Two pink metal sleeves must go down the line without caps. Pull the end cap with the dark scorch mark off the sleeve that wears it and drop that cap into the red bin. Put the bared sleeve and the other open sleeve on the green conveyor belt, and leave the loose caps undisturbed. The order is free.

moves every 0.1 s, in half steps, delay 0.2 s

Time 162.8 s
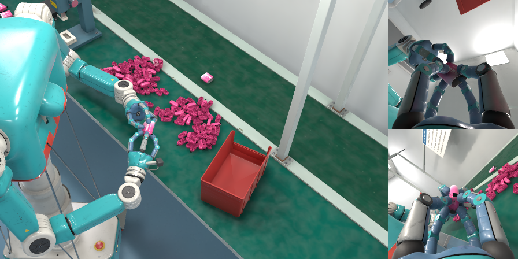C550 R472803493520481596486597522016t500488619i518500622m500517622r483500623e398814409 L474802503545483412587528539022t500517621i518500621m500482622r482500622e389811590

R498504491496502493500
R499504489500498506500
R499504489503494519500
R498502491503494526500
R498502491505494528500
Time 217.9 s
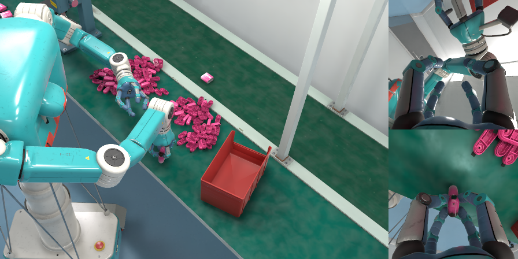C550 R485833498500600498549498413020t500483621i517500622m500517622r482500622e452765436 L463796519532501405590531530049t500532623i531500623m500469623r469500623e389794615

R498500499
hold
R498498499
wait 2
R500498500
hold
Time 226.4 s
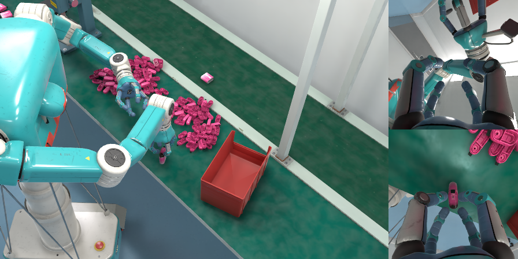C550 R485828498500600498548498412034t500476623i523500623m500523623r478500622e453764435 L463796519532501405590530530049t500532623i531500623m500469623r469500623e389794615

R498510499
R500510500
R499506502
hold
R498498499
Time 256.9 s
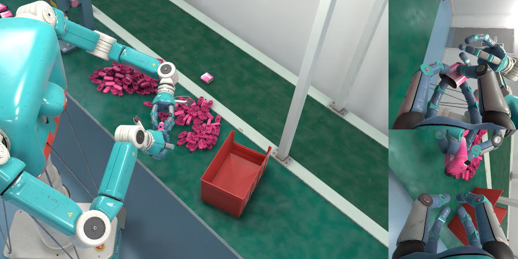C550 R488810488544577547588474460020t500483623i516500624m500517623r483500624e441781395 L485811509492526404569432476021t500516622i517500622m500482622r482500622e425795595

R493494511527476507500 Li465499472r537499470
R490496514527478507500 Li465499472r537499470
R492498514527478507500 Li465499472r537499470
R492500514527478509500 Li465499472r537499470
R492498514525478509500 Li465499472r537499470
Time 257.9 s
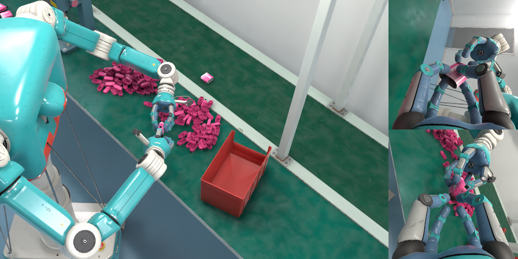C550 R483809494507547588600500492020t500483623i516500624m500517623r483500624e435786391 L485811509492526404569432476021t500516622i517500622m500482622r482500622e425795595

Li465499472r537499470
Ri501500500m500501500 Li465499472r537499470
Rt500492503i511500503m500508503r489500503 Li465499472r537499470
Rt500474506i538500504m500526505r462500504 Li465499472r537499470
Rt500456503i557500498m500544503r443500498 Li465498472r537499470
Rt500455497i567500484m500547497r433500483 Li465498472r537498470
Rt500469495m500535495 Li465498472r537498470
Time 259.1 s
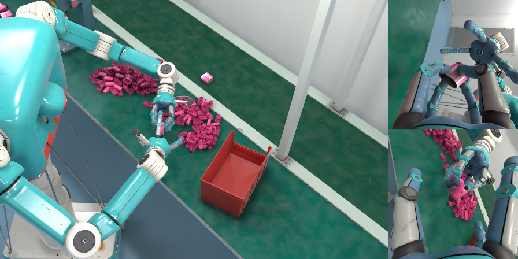C550 R483809495506547588600500493126t500428624i593500611m500572624r407500611e435786391 L485811509492526404569432476021t500516622i517500622m500482622r482500622e425795595

Rt500512500m500489500 Li465498472r537498470
Rt500511500m500489500 Li465498472r537498470
Rt500507499m500490499 Li465498472m500537469r537498470
Rt500505500m500490500 Li465498472r537498470
Rt500504500m500489500 Li465498472r537498470
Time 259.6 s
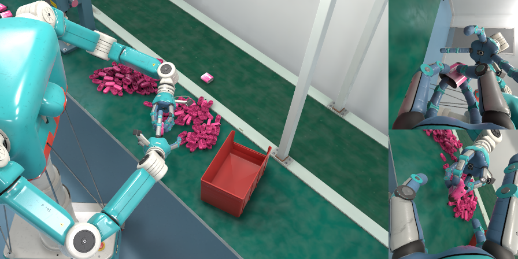C550 R483809495506547588600500493107t500440624i596500609m500560624r404500609e435786391 L485811509492526404569432476021t500516622i517500622m500482622r482500622e425795595

Rt500505500m500488500 Li465498472r537498470
Rt500507500m500489497 Li465498472r537498470
Rt500508500m500488494 Li465498472r537498470
Rt500508500m500488490 Li465498472r537498470
Rt500508498m500488490 Li465498472r537498470
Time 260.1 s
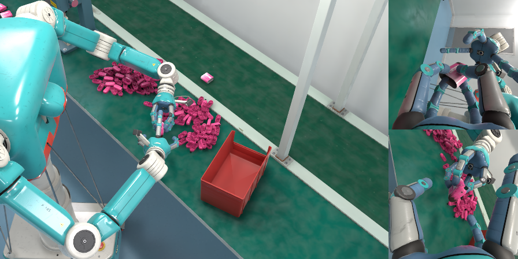C550 R483809495506547588600500493082t500449623i596500609m500544623r404500609e435786391 L485811509492526404569432476021t500516622i517500622m500482622r482500622e425795595

Rt500507496m500489493 Li465498472r537498470
Rt500509493m500496497 Li465498472r537498470
Rt500511490m500497499 Li465498472r537498470
Rt500512492m500497500 Li465498472r537498470
Rt500509495 Li465498472r537498470
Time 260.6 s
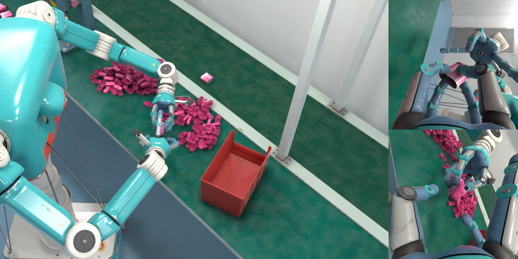C550 R483809495506547588600500493055t500460621i596500609m500528612r404500609e435786391 L485811509492526404569432476021t500516622i517500622m500482622r482500622e425795595

Rt500504500m500497499 Li465498472r537498470
Rt500503500i498500501m500487493r503500503 Li465498472r537498470
Rt500498500i500500499m500499500r499500500 Li465498472r537498470
Rt500501498i501500499m500502501 Li465498472r537498470
Rt500501499r499500499 Li465498472r537498470
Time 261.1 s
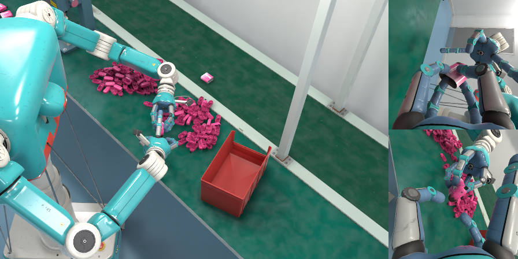C550 R483809495506547588600500493036t500474612i596500609m500523610r404500609e435786391 L485811509492526404569432476021t500516622i517500622m500482622r482500622e425795595

R498498501r499500499 Li465498472r537498470
R499500510 Li465498472r537498470
R500504516t500501500 Li465498472r537498470
R501506521 Li465498472r537498470
R501508521e507500514 Li465498472r537498470
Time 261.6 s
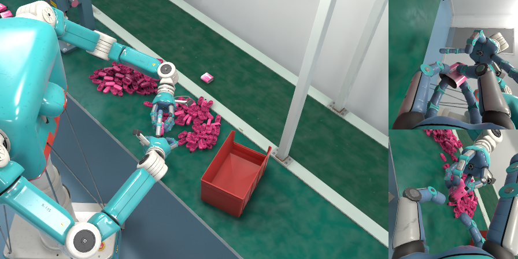C550 R483809495506547588600500493036t500475611i597500608m500524611r405500610e435786392 L485811509492526404569432476021t500516622i517500622m500482622r482500622e425795595

R499506518 Li465498472r537498470
R499506518 Li465498472r537498470
R499502512 Li465498472r537498470
Li465498472r537498470
Li465498472r537498470
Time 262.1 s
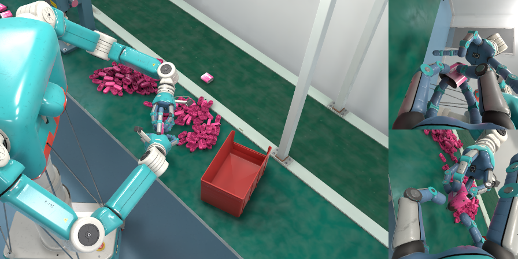C550 R484812501506547588600501493036t500475611i597500608m500524611r405500610e437787396 L485811509492526404569432476021t500516622i517500622m500482622r482500622e425795595

Li465498472r537498470
Rt500504500m500496500 Li465498472r537498470
Rt500505500 Li465498472r537498470
Rm500495500 Li465498472r537498470
Rt500504500m500495500 Li465498472r537498470
Rt500503500m500495500 Li465498472r537498470
Rt500503500m500495500 Li465498472r537498470
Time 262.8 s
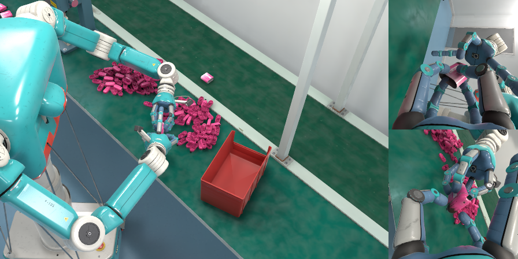C550 R484812501506547588600500493028t500480611i597500608m500521611r405500610e437787397 L485811509492526404569432476021t500516622i517500622m500482622r482500622e425795595

Rt500504500m500495500 Li465498472r537498470
Rt500504500m500495500 Li465498472r537498470
Rt500504500m500495500 Li465498472r537498470
Rt500499500m500495500 Li465498472r537498470
Rt500506495i498500502m500490493r500500499 Li465498472r537498470
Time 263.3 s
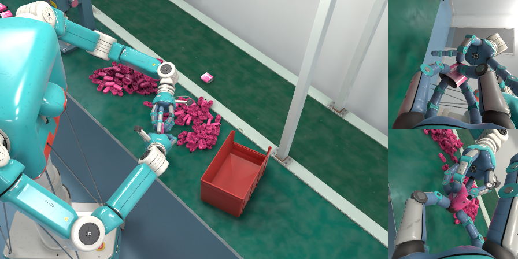C550 R484812501506547588600500493016t500485611i597500608m500514611r405500610e437787397 L485811509492526404569432476021t500516622i517500622m500482622r482500622e425795595

Rt500513489i495500504m500482483r502500502 Li465498472r537498470
Rt500518484m500476475r505500504 Li465498472r537498470
Rt500517485i495500504m500476476r506500504 Li465498472r537498470
Rt500518486i495500504m500475476r506500504 Li465498472r537498470
Ri495500504r506500504 Li465498472r537498470
Ri494500504r506500504 Li465498472r537498470
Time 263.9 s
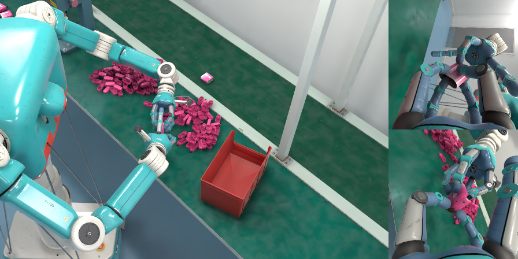C550 R484812501506547588600500493013t500486610i592500612m500512611r410500614e437787397 L485811509492526404569432476021t500516622i517500622m500482622r482500622e425795595

Ri494500504m500475475r506500503 Li465498472r537498470
Ri494500504r506500503 Li465498472r537498470
Ri494500503r505500503 Li465498472r537498470
Ri495500503m500474474r505500503 Li465498472r537498470
Li465498472r537498470
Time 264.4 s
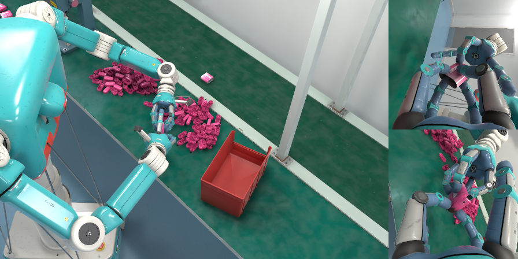C550 R484812501506547588600500493013t500486611i584500618m500513611r419500619e437787397 L485811509492526404569432476021t500516622i517500622m500482622r482500622e425795595

Ri496500502r502500501 Li465498472r537498470
Ri498500501 Li465498472r537498470
Li465498472r537498470
Ri499500500r501500500 Li465497472r537498470
Li465497472r537498470
Li465497472r537498470
R499494496i498500501 L499498504i465497472r537498470
R498492493 L500500508i465497472r537497470
L500502508i465497471r537497469
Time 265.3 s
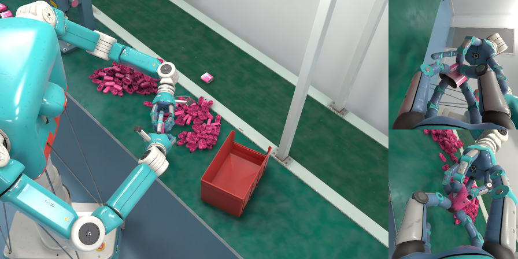C550 R484812501506547588600500493013t500486611i577500621m500513611r425500622e437787397 L485811509492526404569432476021t500516622i517500622m500482622r482500622e425795595

R500494494 Li465497471r537497469
Li465497471r537497469
Li465497471r537497469
Li465497471r537497469
R500494492 L501502511i465497471r537497469
R499492489 L501504513i465497471r537497469
R499492489 Li465497471r537497469
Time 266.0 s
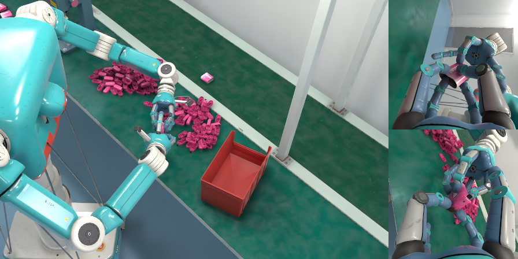C550 R484812501506547588600501493013t500487612i575500622m500512612r425500622e437787396 L485811509491525404569432476021t500516622i517500622m500482622r482500622e425795595

Li465497471r537497469
Rt500513490m500483485 Li465497472r537497470
Rt500511493 Li465497472r537497470
Rt500498506i521500486m500502506r479500487 Li465497472r537497470
Rt500492505m500509505 Li465497472r537497470
Rt500484504m500518504 Li465497472r537497470
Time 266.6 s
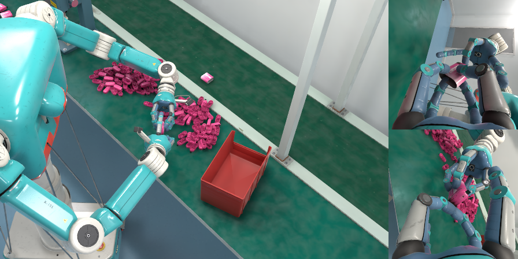C550 R484812499506547588600500493000t500495607i575500622m500503606r425500622e436786395 L485812511492526404569432476021t500516622i517500622m500482622r482500622e425795595

Rt500483501i508500494m500520502 Li465497472r537497470
Ri503500498 Li465497472r537497470
Ri501500499 Li465497472r537497470
Li465497472r537497470
Lt500474483i465497472r537497470
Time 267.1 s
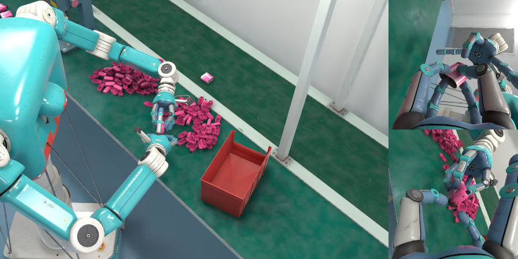C550 R484812499506547588600500493027t500479612i596500609m500519611r404500609e436786395 L485812511492526404569432476021t500516622i517500622m500482622r482500622e425795595

Li465497472r537497470
Li465497472r537497470
R499498504 L498492493i465497472r537497470
R500500508 L497490489i465497472r537497470
R501502511 L498490491i465497472r537497470
R501502511 Li465497472r537497470
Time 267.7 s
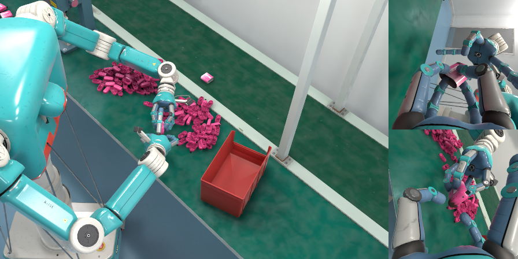C550 R484812500506547588600500493036t500475611i596500608m500525611r404500609e437787396 L485812510492526404569432476021t500516622i517500622m500482622r482500622e425795595

Li465497472r537497470
L498496499i465497472r537497470
Li465497472r537497470
Li465497472r537497470
Rt500505500m500496500 Li465497472r537497470
Rt500507500m500495500 Li465497472r537497469
Rm500495500 Li465497472r537497469
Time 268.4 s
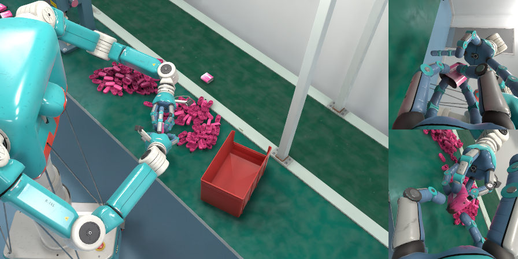C550 R484813502506547588600500493036t500475611i596500608m500525611r404500609e437787397 L485811509492526404569432476021t500516622i517500622m500482622r482500622e426795595

Rt500504500m500495500 Li465497472r537497469
Rt500503500m500495500 Li465497472r537497469
Rt500503500m500495500 Li465497472r537497469
Rt500504500m500494500 Li465497472r537497469
Rt500504500m500494500 Li465497472r537497469
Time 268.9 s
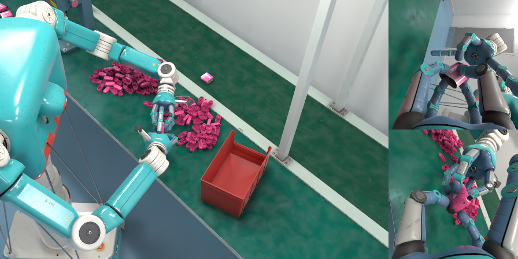C550 R484813502506547588600500493022t500483612i596500608m500518612r404500609e437787397 L485811509492526404569432476021t500516622i517500622m500482622r482500622e426795595

Rt500499499m500494499 Li465497472r537497469
Rt500503498m500495497 Li465497472r537497469
Rt500510492i498500502m500486488r502500502 Li465497472r537497469
Rt500517486i497500503m500478479r505500504 Li465497472r537497469
Rt500518485i495500504m500476476 Li465497472r537497469
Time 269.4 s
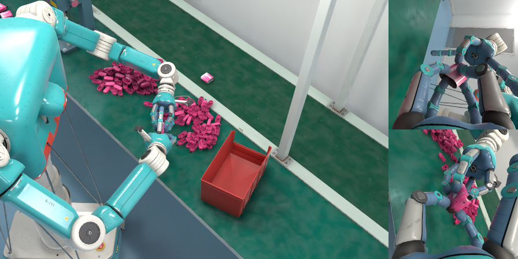C550 R484813502506547588600500493015t500484611i596500608m500512612r404500609e437787397 L485811509492526404569432476021t500516622i517500622m500482622r482500622e426795595

Rt500518485i495500504m500475476r505500504 Li465497472r537497469
Ri495500504r505500504 Li465497472r537497469
Rt500518485i495500504r505500504 Li465497472r537497469
Ri494500504r506500504 Li465497472r537497469
Li465497472r537497469
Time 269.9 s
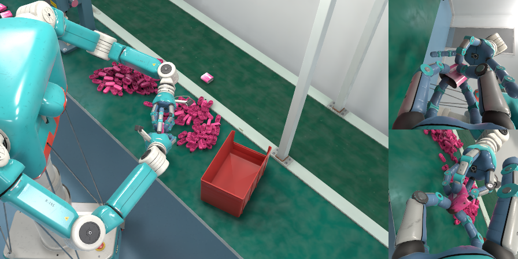C550 R484813502506547588600501493013t500486611i590500613m500512611r411500614e437787397 L485811509492526404569432476021t500516622i517500622m500482622r482500622e426795595

Ri494500504r504500502 Li465497472r537497469
Ri494500503r504500502 Li465497472r537497469
Ri494500503r505500503 Li465497472r537497469
Ri494500503r505500503 Li465497472r537497469
Ri495500502r505500502 Li465497472r537497469
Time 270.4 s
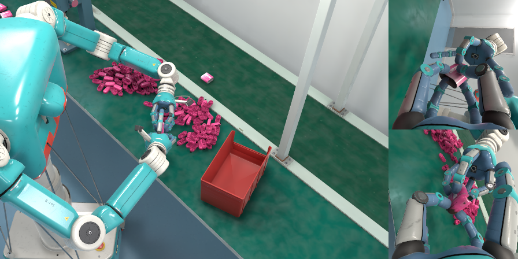C550 R484813502506547588600501493013t500486611i582500619m500512611r418500619e437787397 L485811509492526404569432476021t500516622i517500622m500482622r482500622e426795595

Li465497472r537497469
R499494498 L499498504i465497472r537497469
R498492493i499500501r502500501 L498500508i465497472r537497469
L498502508i465497472r537497469
R500494494 Li465497472r537497469
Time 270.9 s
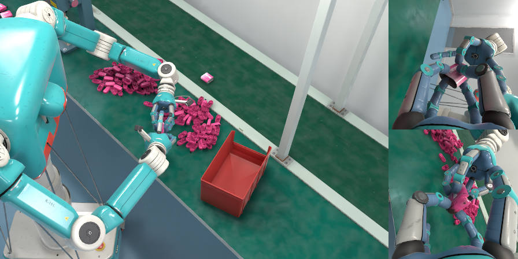C550 R484813502506547588600501493013t500486611i576500621m500512612r424500621e437787397 L485811509492526404569432476021t500516622i517500622m500482622r482500622e426795595

Rm500474474 Li465497472r537497469
Li465497472r537497469
Li465497472r537497470
R500494492 L500502508i465497472r537497470
R501492490 L501502511i465497472r537497470
Li465497472r537497470
Rt500519484m500474474 Li465497472r537497470
